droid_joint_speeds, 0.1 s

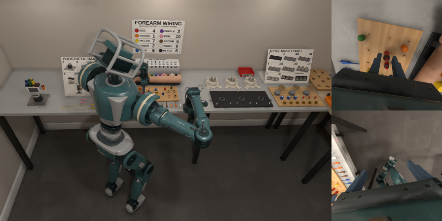R joints 108 91 -102 136 -86 95 -90, 290 -343 1023, 0 0 -100, -71 -70 0, 110. L joints 72 38 -90 92 -105 79 4, 478 172 856, 0 0 -100, 79 62 0, 29. Torso joints 428. Base. Camera -681 -781 2120, 60 38 -71, 58 -81 6

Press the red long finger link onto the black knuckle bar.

[0.00, 0.00, 0.00, 0.00, 0.00, 0.00, 0.00, 0.00, -0.04, -0.02, -0.02, -0.04, -0.03, -0.04, -0.01, 0.73, 0.000, 0.000, 0.000, 0.00]
